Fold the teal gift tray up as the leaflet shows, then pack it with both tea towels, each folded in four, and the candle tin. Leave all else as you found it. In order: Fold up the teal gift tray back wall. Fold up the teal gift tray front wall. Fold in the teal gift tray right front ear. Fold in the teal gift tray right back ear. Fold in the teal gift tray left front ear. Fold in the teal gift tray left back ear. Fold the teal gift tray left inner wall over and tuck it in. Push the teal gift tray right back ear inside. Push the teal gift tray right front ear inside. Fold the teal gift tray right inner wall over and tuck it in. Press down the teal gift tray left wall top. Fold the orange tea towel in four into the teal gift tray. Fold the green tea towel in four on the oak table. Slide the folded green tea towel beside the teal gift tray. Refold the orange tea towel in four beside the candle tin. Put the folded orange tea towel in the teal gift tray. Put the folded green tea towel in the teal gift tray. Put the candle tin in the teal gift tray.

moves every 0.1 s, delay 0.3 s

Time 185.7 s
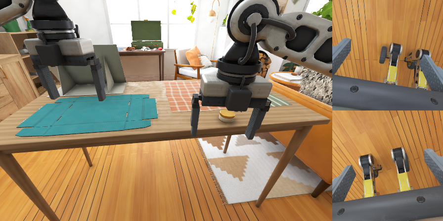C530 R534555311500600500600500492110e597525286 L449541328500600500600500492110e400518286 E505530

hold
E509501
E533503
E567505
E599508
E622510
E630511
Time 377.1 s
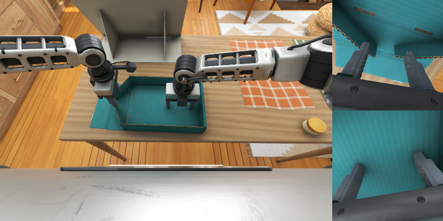C563 R516631317500600500600500496079e582553300 L456618321499600501504501400056e396541287 E500563

hold
L500510496
R500509501 L500506496
L500502496
L500498497499500499505
R500508501 L501496497
L500494501500500500504
L500494501
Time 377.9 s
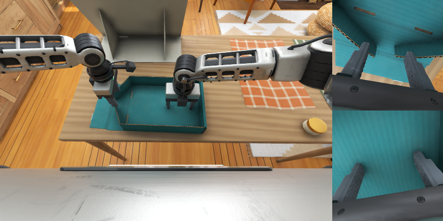C563 R516631317500600500600500497079e582553299 L456617320499600501503501400056e396540286 E500563

L499495501500500500497
L495496501499501499500
R500509501 L491497500499502499495
L485497500500503500500
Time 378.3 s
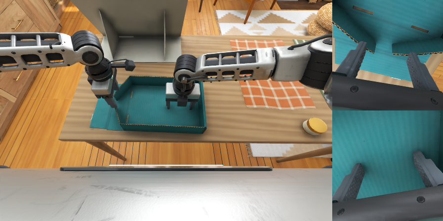C563 R516631317500600500600500496079e582553299 L456615319499600500503500400065e395540286 E500563

L481496500500505500500
L483496500499504499500
L488497500499503499500
L493499500
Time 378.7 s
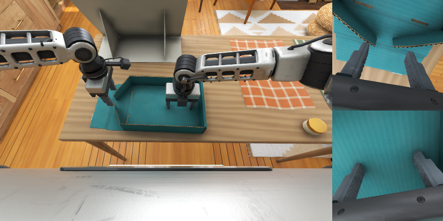C563 R516631317500600500600500496079e582553299 L452613319500600500501500400057e392538283 E500563

L498500501500500500503
hold
hold
L500501501500500500495
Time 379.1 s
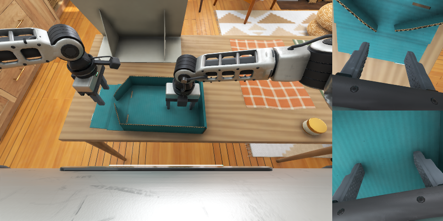C563 R516631317500600500600500496079e582553299 L447612318501600499496499400057e389537280 E500563

hold
hold
hold
hold
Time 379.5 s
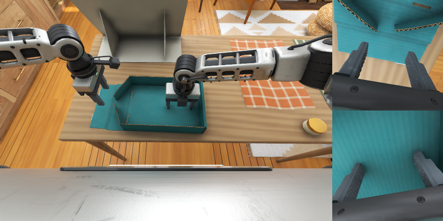C563 R516631317500600500600500496079e582553299 L447611319501600500496500400055e389537279 E500563

L499502502
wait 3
L500507502500500500493
L500514502500500501479
L499521502
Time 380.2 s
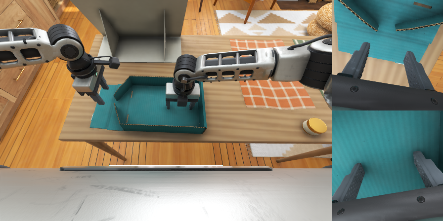C563 R516631317500600500600500496079e582553299 L446612319501600500496500400055e389537279 E500563

L500526502500500501492
L503527502
L506524502
R500508501 L508518501e508506507
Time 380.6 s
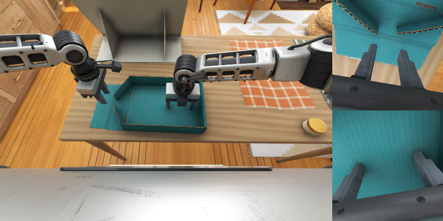C563 R516631317500600500600500496079e582553299 L446617319500600500496500400034e390539280 E500563

L509512500
L517506500
L524503499
L528500500
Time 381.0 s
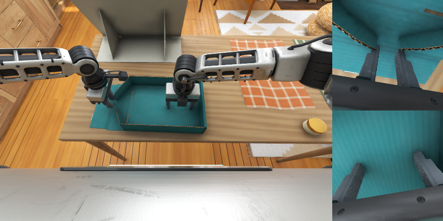C563 R516631317500600500600500496079e582553299 L448627319500600500496500400026e394543283 E500563

L528500500500500500503
L528501499
L529501499500500500515
L528500500
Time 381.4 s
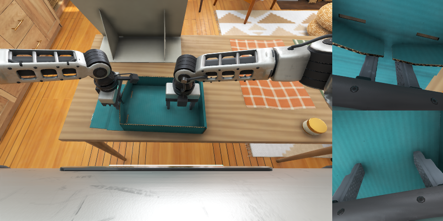C563 R516631317500600500600500496079e582553299 L458628319500600500496500400026e399546288 E500563

L525501500500500500526
L522501500e517502510
L519501500499500500522
L516500500
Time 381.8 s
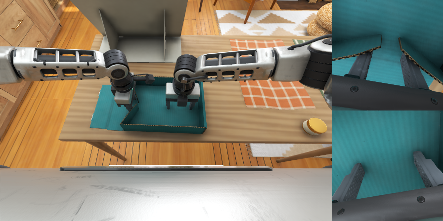C563 R516631317500600500600500496079e582553299 L470628318499600500496500400044e408549293 E500563

L513500500500500499518
L509500500
L507501501
L504501501
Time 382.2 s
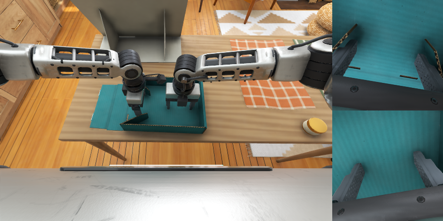C563 R516631317500600500600500496079e582553299 L479628318499600499496499400092e414550297 E500563

hold
hold
hold
L500501502
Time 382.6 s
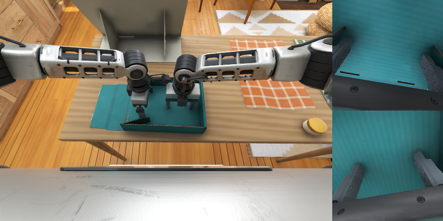C563 R516631317500600500600500496079e582553299 L482628318500600500496500400110e416550297 E500563

L500501505
L500500507
L500500507
L500501506
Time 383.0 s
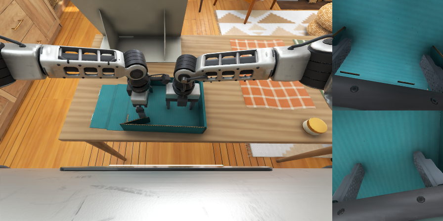C563 R516631317500600500600500496079e582553299 L482628318500600500496500400110e417550297 E500563

L500501507
L501501507
L501500507
L500500506
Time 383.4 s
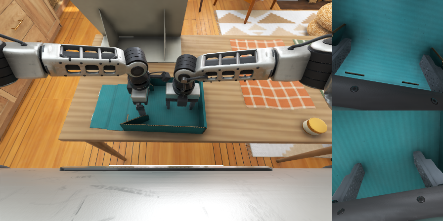C563 R516631317500600500600500496079e582553299 L482628321500600500496500400110e417550298 E500563

L500501505
hold
hold
hold
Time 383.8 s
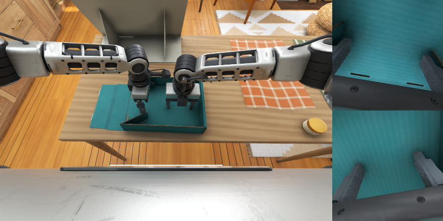C563 R516631317500600500600500496079e582553299 L482628323500600500496500400110e418550298 E500563

hold
L499500499
L499500497
L500501495
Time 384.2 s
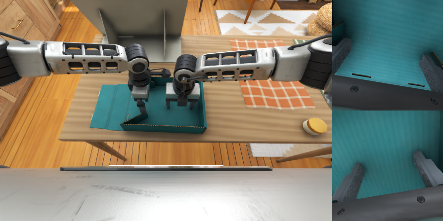C563 R516631317500600500600500496079e582553299 L482628324500600500496500400110e419550298 E500563

L500501494
L500501495
L500501495
L500501495
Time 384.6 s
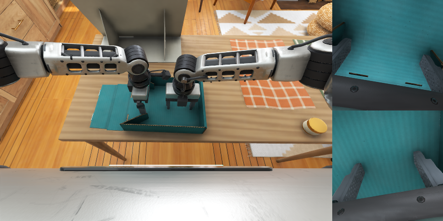C563 R516631317500600500600500496079e582553299 L482628322500600500496500400110e418550298 E500563

L499501495
L500501495
L500501495
L499501495
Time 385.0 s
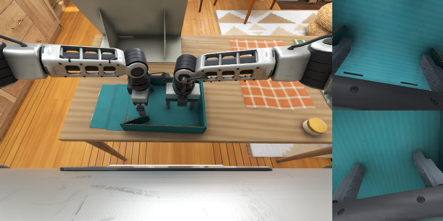C563 R516631317500600500600500496079e582553299 L482628319500600500496500400110e417551298 E500563

L499501495
L500501495
L500501495
L500500495
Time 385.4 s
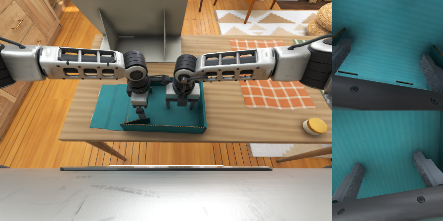C563 R516631317500600500600500496079e582553299 L482628317500600500496500400110e416551297 E500563

L500500494
L499501495
L499501496
hold
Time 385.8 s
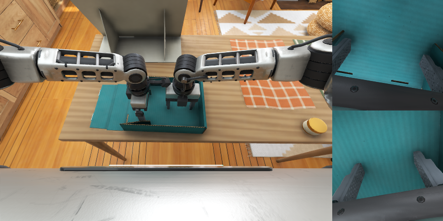C563 R516631317500600500600500496079e582553299 L482628314500600500496500400110e415551297 E500563

hold
hold
L500501506
L501500512
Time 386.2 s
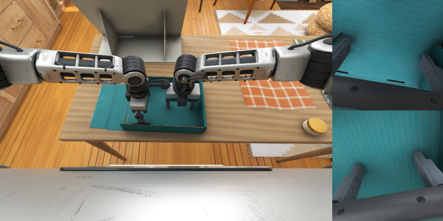C563 R516631317500600500600500496079e582553299 L482628313500600500496500400110e415551296 E500563

L501500514e505495504
L500500512500500500490
L497501507500500500490
L494501503500500500462
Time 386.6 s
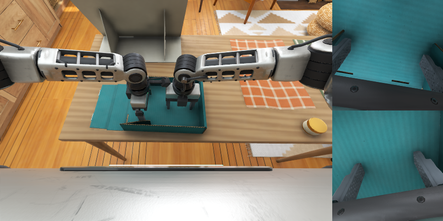C563 R516631317500600500600500496079e582553299 L482628316500600500496500400110e415551297 E500563

L491501502
L489500502500500500490
L485500502500500500490
L481501502500500500468
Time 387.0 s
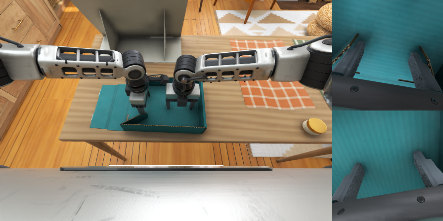C563 R516631317500600500600500496079e582553299 L480628318500600500496500400070e416550297 E500563

L479501502
L478501501499500500495
L474500501499500500497
L471500502
